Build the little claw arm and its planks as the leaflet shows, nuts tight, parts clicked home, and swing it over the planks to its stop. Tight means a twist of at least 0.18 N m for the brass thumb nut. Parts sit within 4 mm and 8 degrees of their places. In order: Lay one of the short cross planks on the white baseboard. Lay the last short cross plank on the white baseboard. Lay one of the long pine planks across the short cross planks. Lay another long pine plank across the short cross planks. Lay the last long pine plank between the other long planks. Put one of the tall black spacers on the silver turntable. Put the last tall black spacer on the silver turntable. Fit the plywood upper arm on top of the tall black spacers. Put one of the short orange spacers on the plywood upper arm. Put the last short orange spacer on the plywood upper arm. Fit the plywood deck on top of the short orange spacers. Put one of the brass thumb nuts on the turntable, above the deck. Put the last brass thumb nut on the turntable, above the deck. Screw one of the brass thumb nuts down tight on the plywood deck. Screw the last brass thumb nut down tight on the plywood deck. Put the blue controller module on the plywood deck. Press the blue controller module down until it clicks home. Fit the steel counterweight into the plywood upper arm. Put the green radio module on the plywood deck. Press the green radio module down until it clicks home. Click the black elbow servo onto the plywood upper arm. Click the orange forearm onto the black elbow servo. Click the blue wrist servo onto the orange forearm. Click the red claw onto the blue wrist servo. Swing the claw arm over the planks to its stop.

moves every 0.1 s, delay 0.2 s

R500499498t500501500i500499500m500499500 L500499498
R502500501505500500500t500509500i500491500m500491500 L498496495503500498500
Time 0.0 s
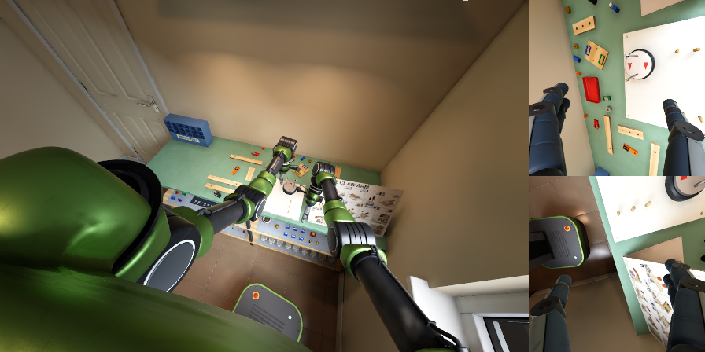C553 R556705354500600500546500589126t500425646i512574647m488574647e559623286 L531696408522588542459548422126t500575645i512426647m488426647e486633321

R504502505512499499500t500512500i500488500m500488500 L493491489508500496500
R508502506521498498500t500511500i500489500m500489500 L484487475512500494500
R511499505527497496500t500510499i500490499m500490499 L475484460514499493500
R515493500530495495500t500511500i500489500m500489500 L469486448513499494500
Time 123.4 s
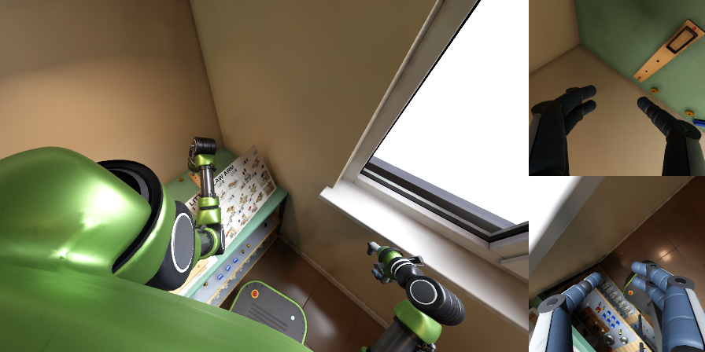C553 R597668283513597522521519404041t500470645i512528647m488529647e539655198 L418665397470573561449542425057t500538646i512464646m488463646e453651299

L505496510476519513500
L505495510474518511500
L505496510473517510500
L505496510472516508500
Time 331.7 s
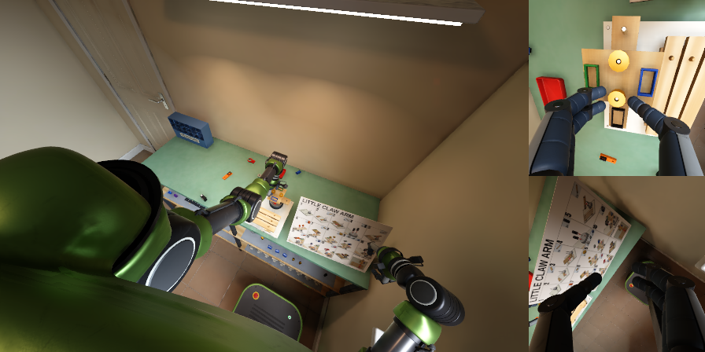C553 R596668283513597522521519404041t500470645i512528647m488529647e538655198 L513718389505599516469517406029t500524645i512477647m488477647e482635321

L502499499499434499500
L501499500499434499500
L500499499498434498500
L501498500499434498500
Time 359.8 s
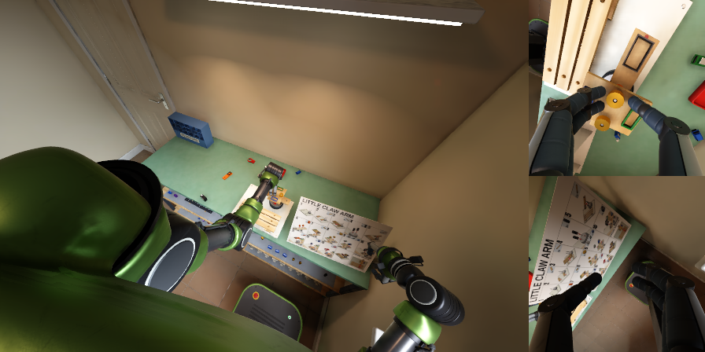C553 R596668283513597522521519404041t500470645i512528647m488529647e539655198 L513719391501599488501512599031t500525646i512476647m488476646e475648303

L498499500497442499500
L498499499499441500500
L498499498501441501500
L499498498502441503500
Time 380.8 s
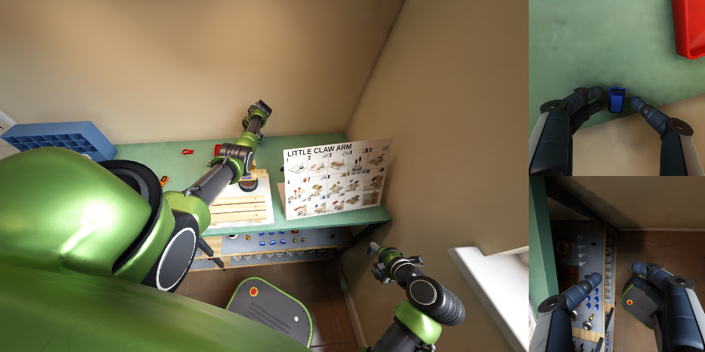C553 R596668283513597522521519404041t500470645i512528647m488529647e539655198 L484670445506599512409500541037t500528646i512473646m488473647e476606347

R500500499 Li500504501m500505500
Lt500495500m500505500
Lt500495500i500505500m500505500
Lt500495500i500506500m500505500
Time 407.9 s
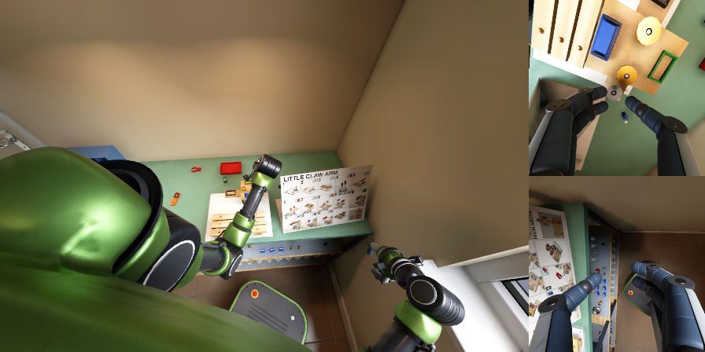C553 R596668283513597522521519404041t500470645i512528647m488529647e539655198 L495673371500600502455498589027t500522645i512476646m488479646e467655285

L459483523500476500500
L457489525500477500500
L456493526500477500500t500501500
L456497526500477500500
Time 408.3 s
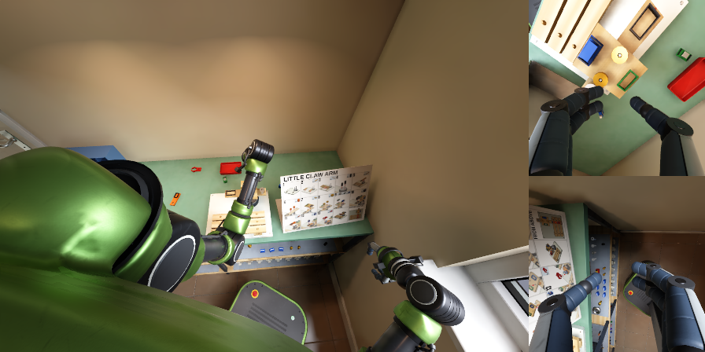C553 R596668283513597522521519404041t500470645i512528647m488529647e539655198 L482666379500600502432499573037t500527645i512473647m488473646e468652294

L455498526500476500500
L455499526500476500500
L455499525500476500500
L456501525500477501500
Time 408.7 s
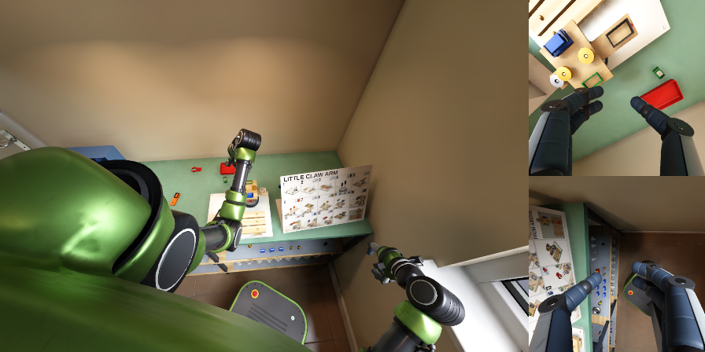C553 R596668283513597522521519404041t500470645i512528647m488529647e539655198 L467665388500600501414500551038t500528645i512473647m488473646e465649303

L457505525500477501500
L458511524500477500500
L463521521500477500500
L469531517500477500500
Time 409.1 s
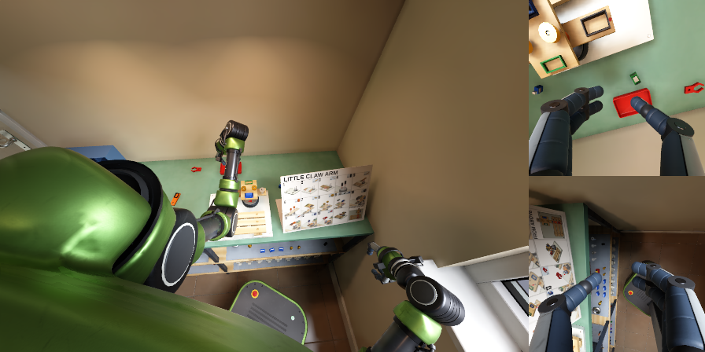C553 R596668283513597522521519404041t500470645i512528647m488529647e539655198 L452667397500600500403500526038t500528645i512473647m488473646e462645313

L478540512501477500500
L485545508501477500500
L492549504501477500500
L496549501500477501500
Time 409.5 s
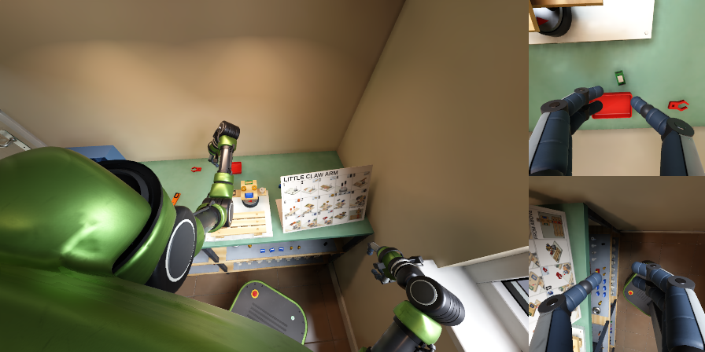C553 R596668283513597522521519404041t500470645i512528647m488529647e539655198 L443680402500600500400500498038t500528645i512473647m488473646e458642318

L498543500500481501500
L499535499500486500500
L500521499
hold
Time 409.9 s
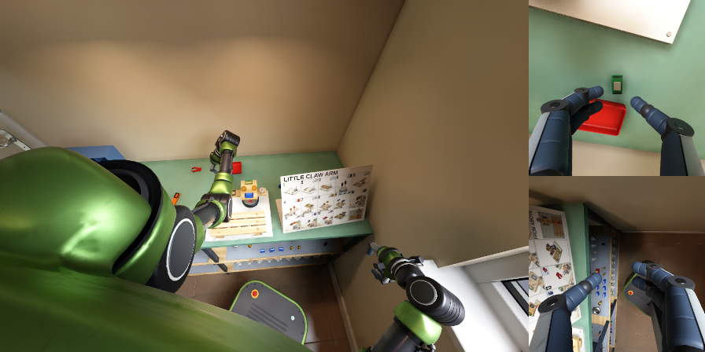C553 R596668283513597522521519404041t500470645i512528647m488529647e539655198 L442696403499600500403499475038t500528645i512473647m488473646e458639321

L501502498501499500500
hold
hold
L500509499499499500500
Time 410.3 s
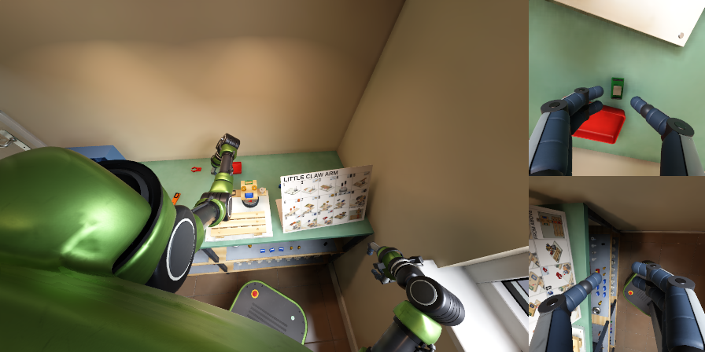C553 R596668283513597522521519404041t500470645i512528647m488529647e539655198 L442698403500600501404500472038t500528645i512473647m488473646e458639321

L499518498499498500500
L499523498
L500521498
L500516499
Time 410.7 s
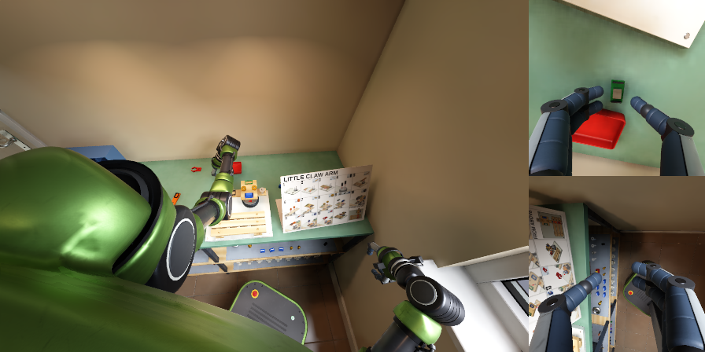C553 R596668283513597522521519404041t500470645i512528647m488529647e539655198 L442702403500600500404500471038t500528645i512473647m488473646e458639322

L500512499
L500507499
hold
hold
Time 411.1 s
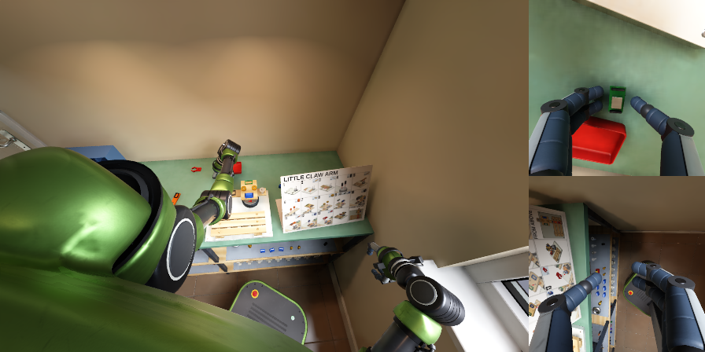C553 R596668283513597522521519404041t500470645i512528647m488529647e539655198 L442709402500600499405500470038t500528645i512473647m488473646e458638323

Lt500496500i500504500m500504500
Li500505500m500505500
Lt500496500
Lt500496500i500505500m500505500
Lt500496500i500505500m500505500
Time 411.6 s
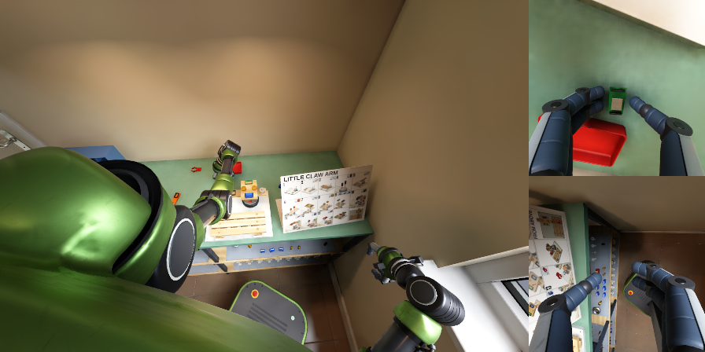C553 R596668283513597522521519404041t500470645i512528647m488529647e539655198 L442709402500600500405500470031t500525645i512477647m488476646e458638323

Lt500496500i500505500
Lt500496500i500505500m500505500
Lt500496500i500505500m500505500
Lt500501500i500505500
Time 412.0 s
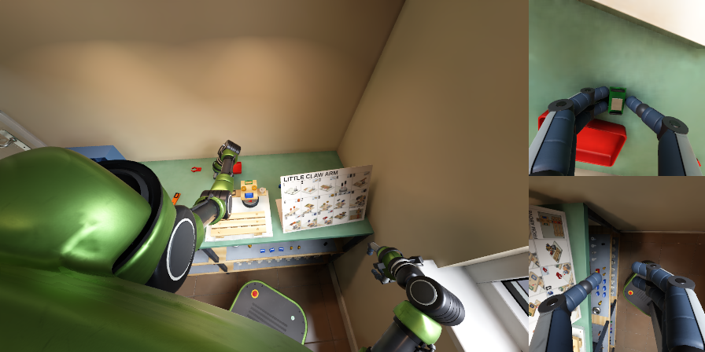C553 R596668283513597522521519404041t500470645i512528647m488529647e539655198 L442709402500600500405500470022t500520645i512482647m488481646e458638323

Lt500499499i500501499m500501499
Lt500495498i500503498m500503498
Lt500490497i500504498m500504498
Li500505498
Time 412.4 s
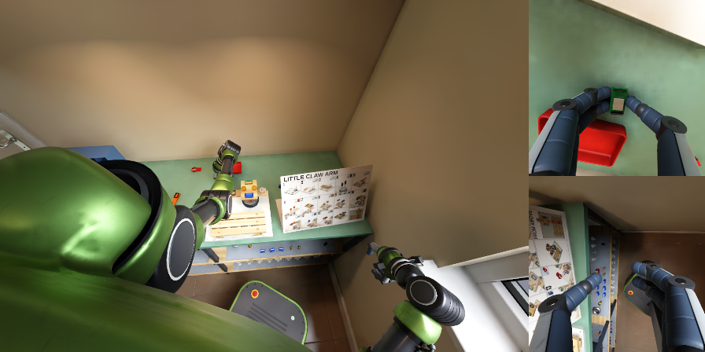C553 R596668283513597522521519404041t500470645i512528647m488529647e539655198 L442709402500600500405500470020t500521645i512484647m488484646e458638323

Li500506498m500505498
hold
hold
L500487499500503500500
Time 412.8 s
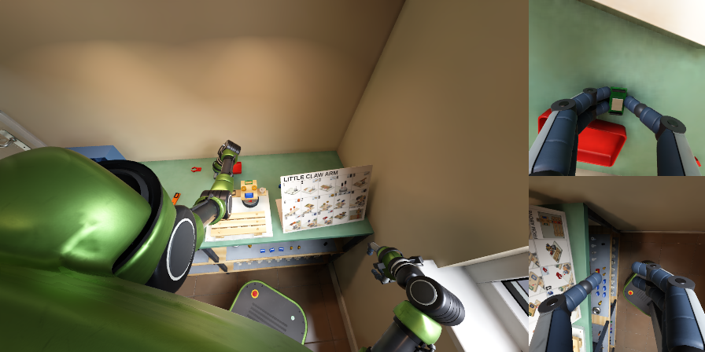C553 R596668283513597522521519404041t500470645i512528647m488529647e539655198 L442709402500600500405500470018t500518645i512484646m488483646e458638323

L500475499500506500500
L500467499500513500500
L501465498500518500500
L501466498500522500500
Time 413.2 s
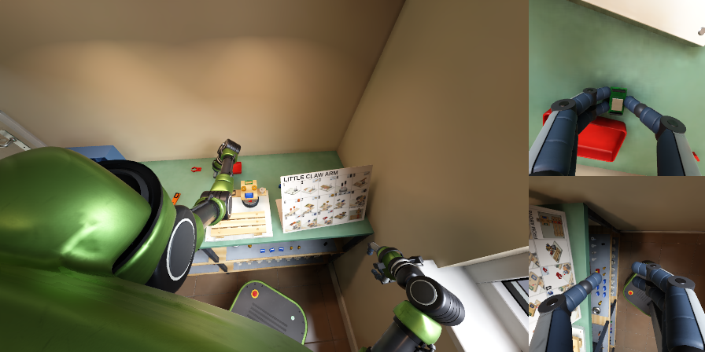C553 R596668283513597522521519404041t500470645i512528647m488529647e539655197 L442704403500600500403500474018t500518645i512484646m488483646e458640321

L500465498500523500500
L499466498500523500500
L500465499500523500500
L501466498500522500500
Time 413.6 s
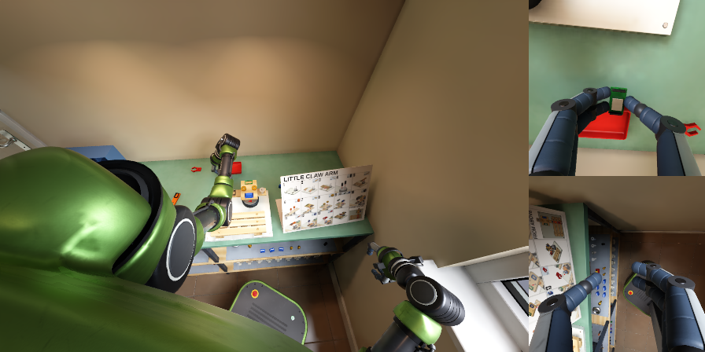C553 R596668283513597522521519404041t500470645i512528647m488529647e539655198 L442692402500600500400500499018t500518645i512484646m488483646e458643316

L503465497500523500500
L506467495500523500500
L510469492500523500500
L515472489500523500500
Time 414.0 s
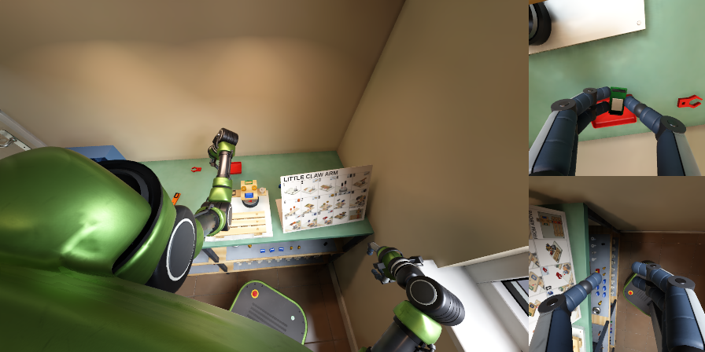C553 R596668283513597522521519404041t500470645i512528647m488529647e539655198 L442682402500600500403500523018t500518645i512484646m488483646e458644314

L519475487500523500500
L523480484499523500500
L525484483499523500500
L527490481499523500500
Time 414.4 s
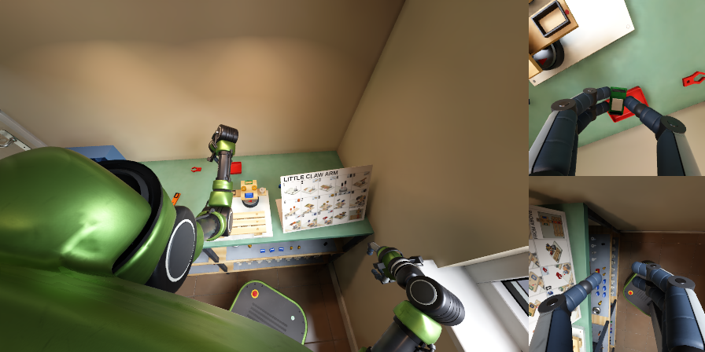C553 R596668283513597522521519404041t500470645i512528647m488529647e539655198 L447671399500600500415500552018t500518645i512484646m488483646e459647309

L528492481500523500500
L528495480500523500500
L528497481500523499500
L528499480500522499500
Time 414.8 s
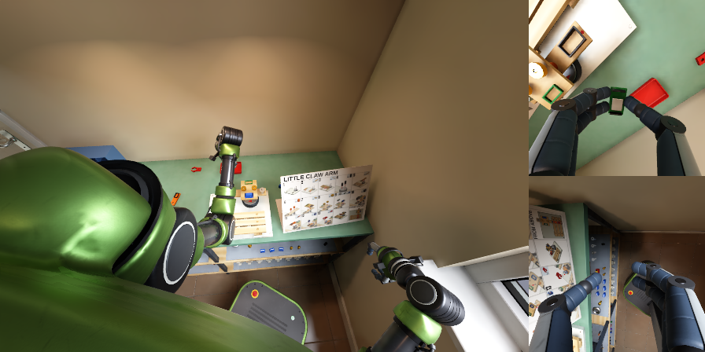C553 R596668283513597522521519404041t500470645i512528647m488529647e539655198 L457668393499600499432500573018t500518645i512484646m488483646e461650302

L528499480500522499500
L528499481500523500500
L528500481499523500500
L528501481499523500500
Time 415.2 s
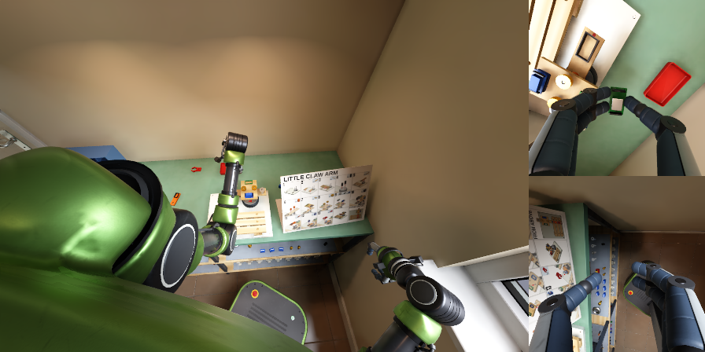C553 R596668283513597522521519404041t500470645i512528647m488529647e539655198 L466668386499600499454500589018t500518645i512484646m488483646e462653295

L527502481499522499500
L523504483500519499500
L519507486500514499500
L511506491500508499500
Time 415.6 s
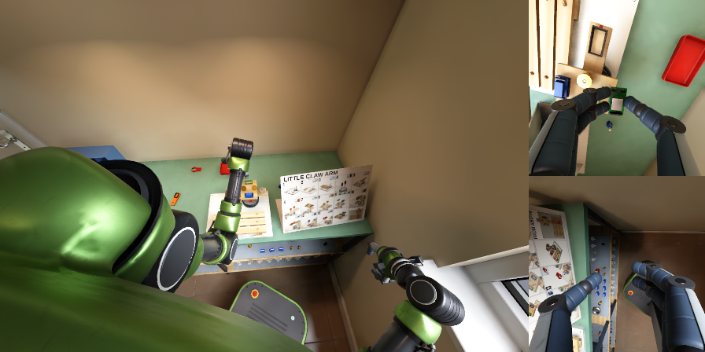C553 R596668283513597522521519404041t500470645i512528647m488529647e539655198 L476668380499600499480501598018t500518645i512484646m488483646e463654290

hold
hold
hold
L500499499500500500500
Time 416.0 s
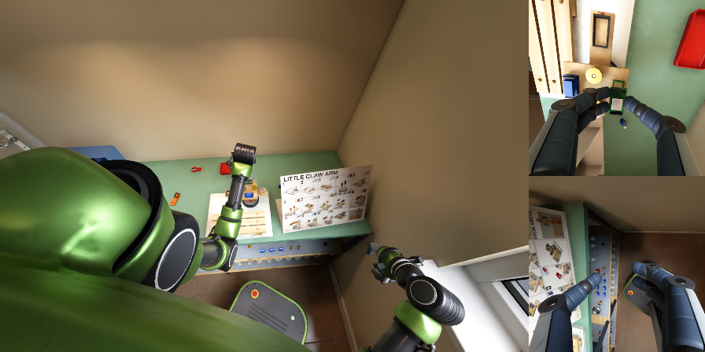C553 R596668283513597522521519404041t500470645i512528647m488529647e539655198 L480670378499600499489501599018t500518645i512484646m488483646e463655287

hold
L500501499499500500500
L499505500498501500500
L499509500
L499510500498500500500
L500510499499500500500
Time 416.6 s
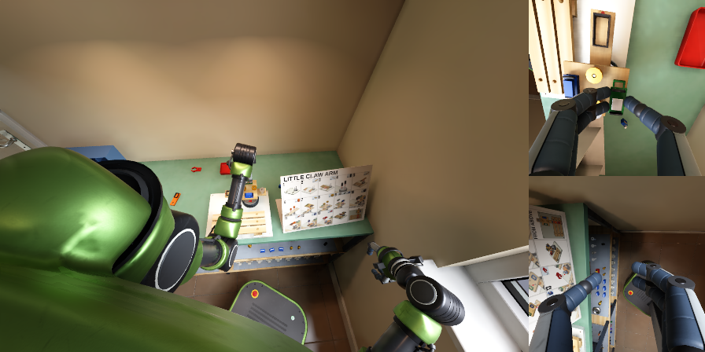C553 R596668283513597522521519404041t500470645i512528647m488529647e539655198 L480671378499600497490503599018t500518645i512484646m488483646e463655288

L500508499
L500506499
hold
hold
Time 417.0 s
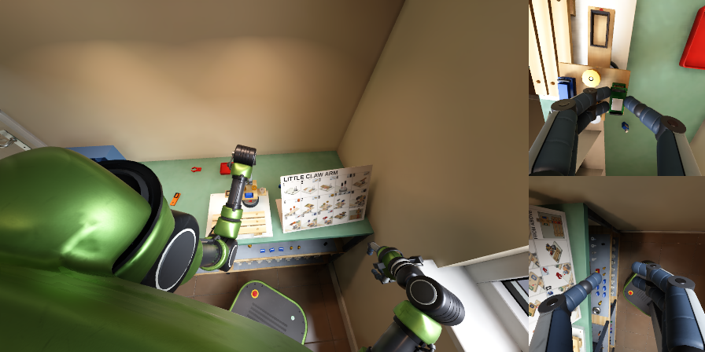C553 R596668283513597522521519404041t500470645i512528647m488529647e539655198 L480675378499600496490504599018t500518645i512484646m488483646e463655287

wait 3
L500500499
L500503499501500500500
L500505499
L500506499
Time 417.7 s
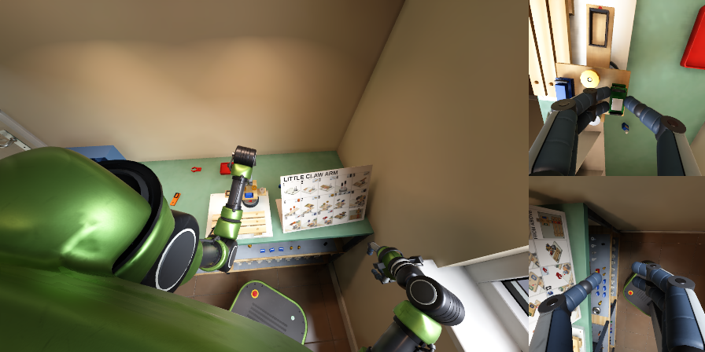C553 R596668283513597522521519404041t500470645i512528647m488529647e539655198 L480675378499600496490504599018t500518645i512484646m488483646e462655287

L500505499
L500505499
L499504499
L499503499
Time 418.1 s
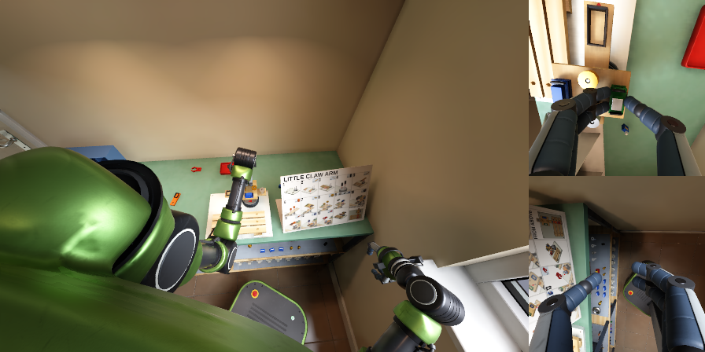C553 R596668283513597522521519404041t500470645i512528647m488529647e539655198 L480677378499600497490503599018t500518645i512484646m488483646e462655285

hold
hold
hold
L500500499t500497499i500503499m500502500
L500498499t500501500i500501500m500501500
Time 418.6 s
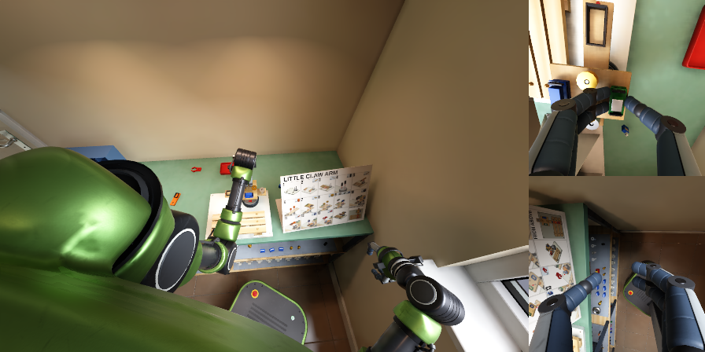C553 R596668283513597522521519404041t500470645i512528647m488529647e539655198 L480678378499600497490503599017t500518645i512484646m488483646e462655285

L500493499t500502500i500498500m500498500
L500487499t500502500i500497500m500497500
L500481499t500503500i500496500m500496500
L500480497t500503500i500496500m500496500
L501484488496500499500i500495500
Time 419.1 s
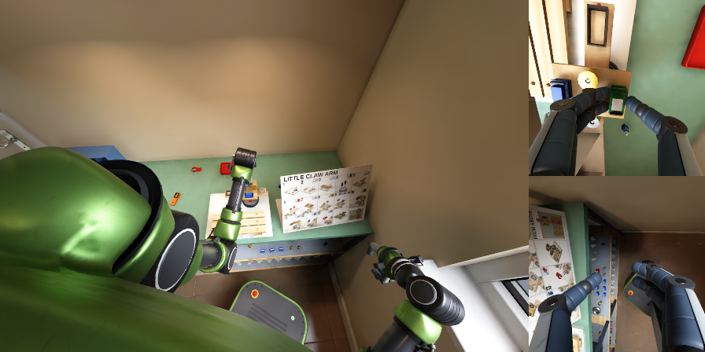C553 R596668283513597522521519404041t500470645i512528647m488529647e539655198 L480676378499600497490503599022t500521645i512482646m488481646e463655286

L502491479493500498500t500502500m500497500
L502496480493500498500
L501500488
hold
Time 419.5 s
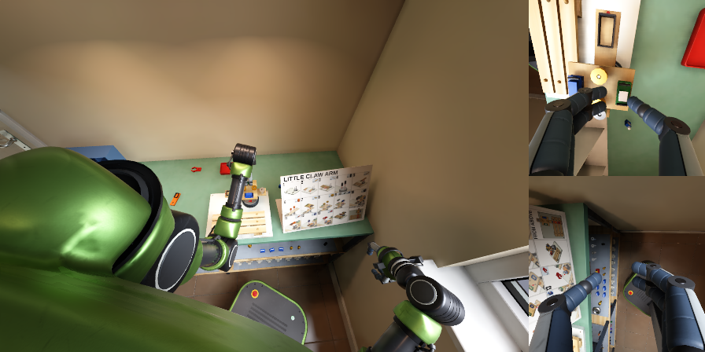C553 R596668283513597522521519404041t500470645i512528647m488529647e539655198 L480671374501600492490508599029t500524645i512477646m488477646e463655287

hold
hold
Lt500501500
hold
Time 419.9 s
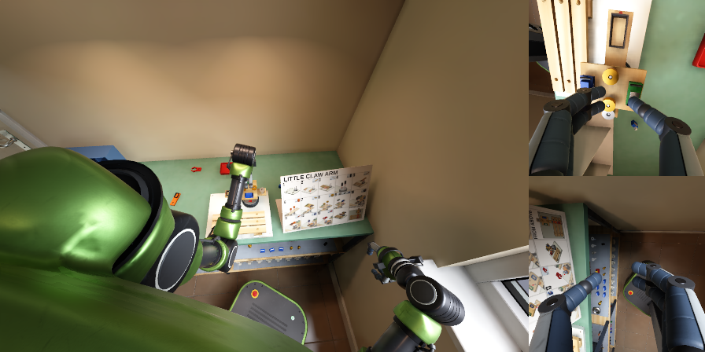C553 R596668283513597522521519404041t500470645i512528647m488529647e539655198 L481671372501599490490510599031t500525645i512476646m488477646e463655287

hold
hold
L499500499
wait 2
L500501499
L500503499
L500506498
L499507498
L499507498
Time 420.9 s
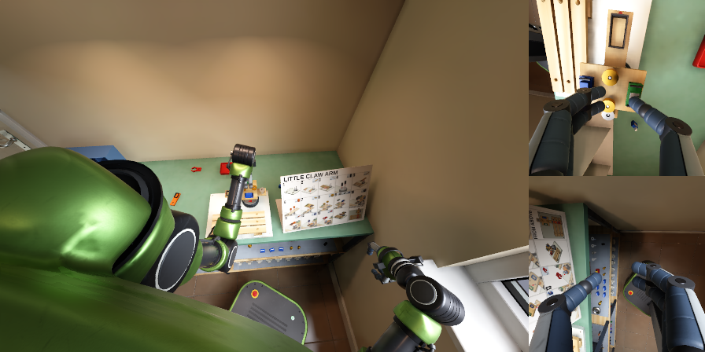C553 R596668283513597522521519404041t500470645i512528647m488529647e539655198 L481672372501599490490510599032t500525645i512476646m488476646e462655286

L499509498t500500501
L500511498
L500513498t500501502
L500514498t500502502
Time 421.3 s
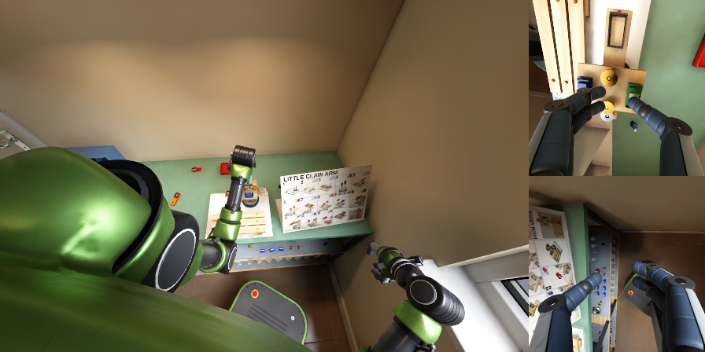C553 R596668284513597522521519404041t500470645i512528647m488529647e539655199 L480673373501600491490509599030t500524644i512476646m488476646e462655286

L500516497t500503502
L500500500500500500500t500505503
L500500499499500500500
L499500500t500506503
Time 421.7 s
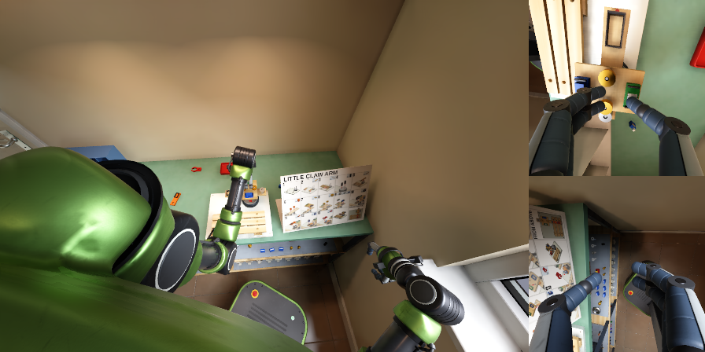C553 R596668284513597522521519404041t500470645i512528647m488529647e539655199 L481673374501600493490507599028t500522644i512476646m488476646e462656286

Lt500507502
hold
Lt500508502
L500499500t500508502
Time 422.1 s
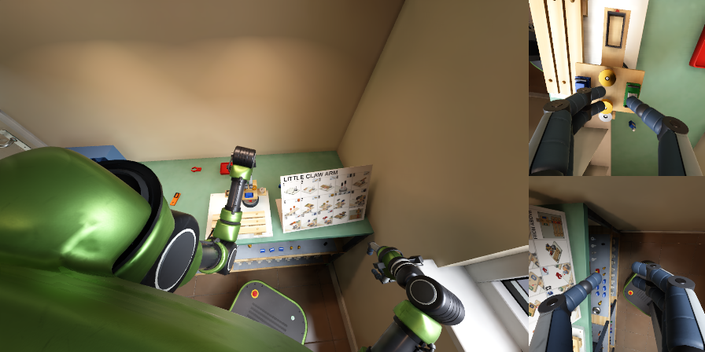C553 R596668283513597522521519404041t500470645i512528647m488529647e539655198 L480673373501600493490507599028t500522645i512476646m488476646e462655285

L500494500t500508502
L500491500
L499492500t500503500
Lt500497498
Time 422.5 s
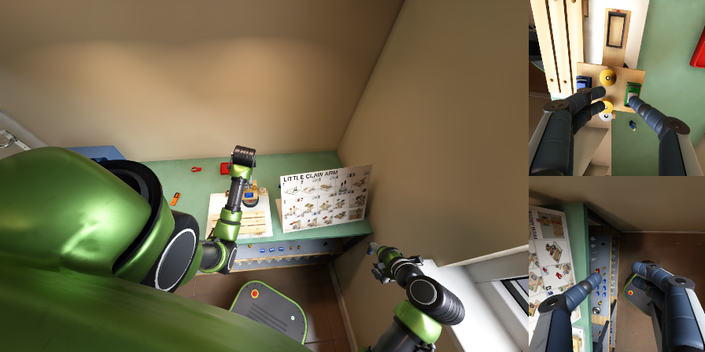C553 R596668283513597522521519404041t500470645i512528647m488529647e539655198 L481672373501600492490508599035t500529647i512476646m488476646e462655286

Lt500495498
hold
L500499499
L499498494501499500500
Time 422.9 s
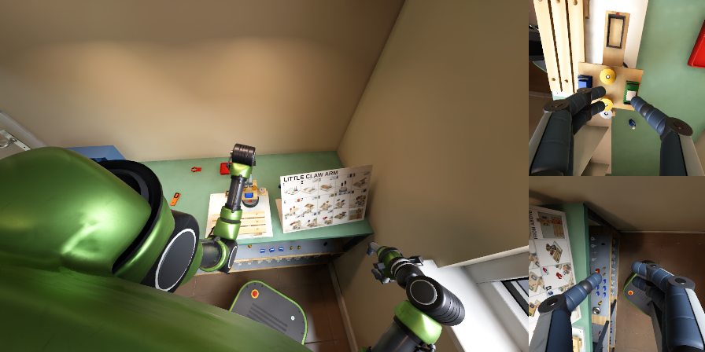C553 R596668283513597522521519404041t500470645i512528647m488529647e539655198 L480670373501600492490508599033t500527646i512476646m488476646e463655287

L497495482503497500500
L493495465506493499500
L490499449509489498500
L487506438511486498500
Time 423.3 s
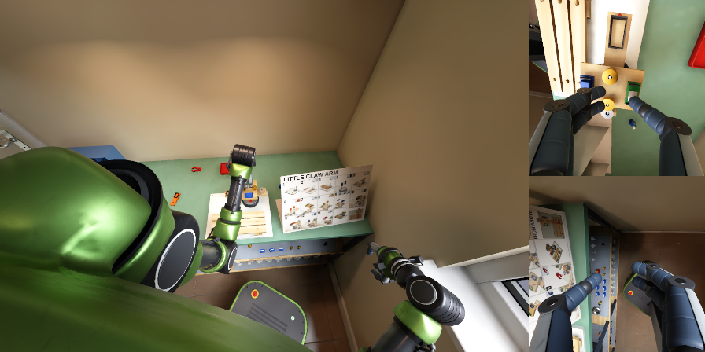C553 R596668283513597522521519404041t500470645i512528647m488529647e539655198 L480669369501600494488506599032t500526645i512476646m488476646e461656281

L487511433512485497500
L487516432513484497500
L488521434513484496500
L490524440512485496500
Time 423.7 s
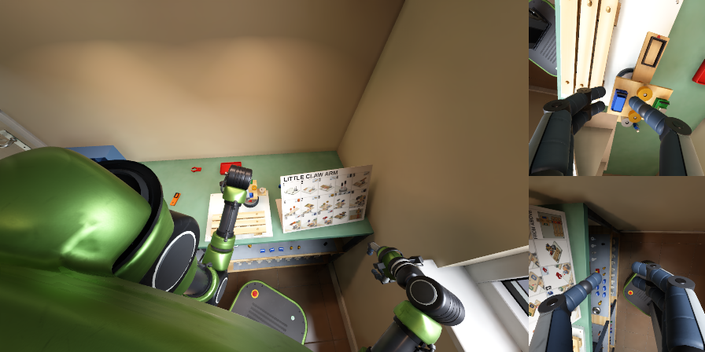C553 R596668283513597522521519404041t500470645i512528647m488529647e539655198 L476672350504600508472493596032t500526645i512476646m488476646e452656252

L493526453510488496500
L496524469507491496500
L498516484504495498500
L500508494
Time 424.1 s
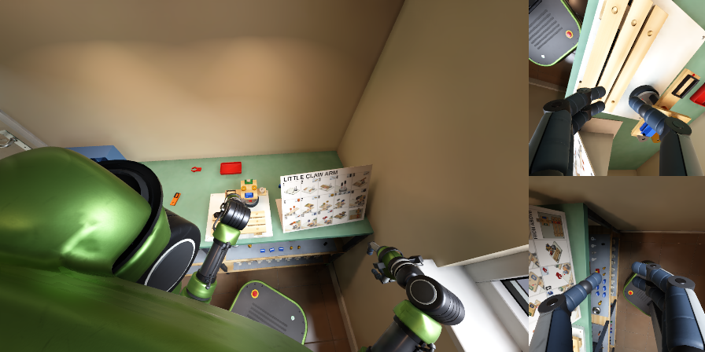C553 R597668284513597522521519404041t500470645i512528647m488529647e539655199 L473680331506597523456482588032t500526645i512476646m488476646e436647229

hold
hold
hold
hold
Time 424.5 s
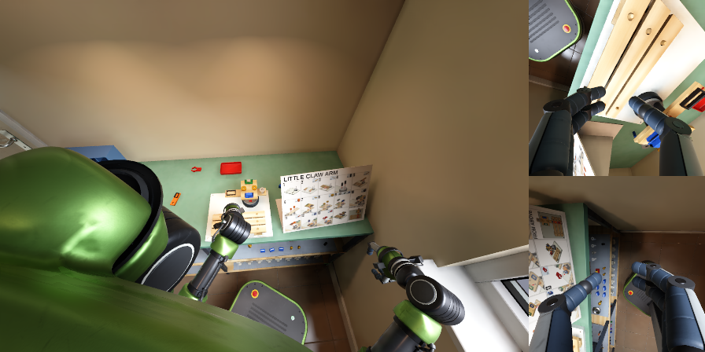C553 R596668283513597522521519404041t500470645i512528647m488529647e539655198 L473683328506597525453480586032t500526645i512476646m488476646e433646227

hold
L500500500
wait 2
L500500500 B499501501
B497506503
B494515506
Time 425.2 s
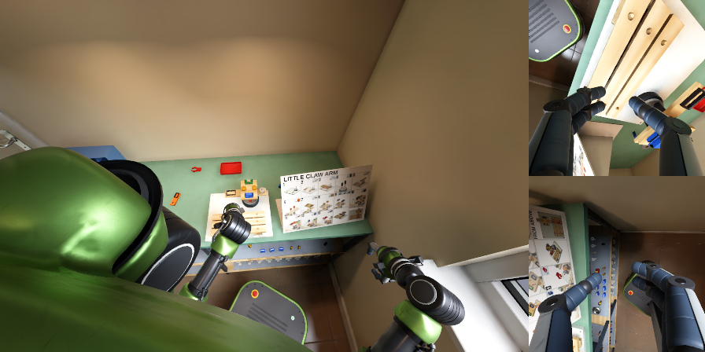C553 R596668284513597522521519404041t500470645i512528647m488529647e539655198 L473683329506597525453481586032t500526645i512476646m488476646e433646227

B490525510
L496501500500500499500 B485533514
B481541517
B478547520
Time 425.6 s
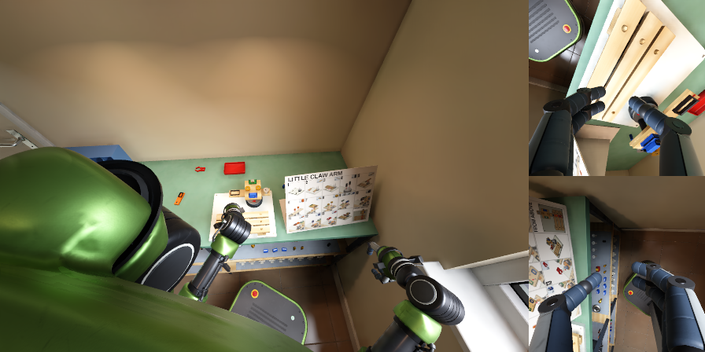C553 R595668284513597522521519404041t500470645i512528647m488529647e535655199 L472683329506597525453480586032t500526645i512476646m488476646e429646227

B476553522
B473558524
B472562526
L498500500 B471563527
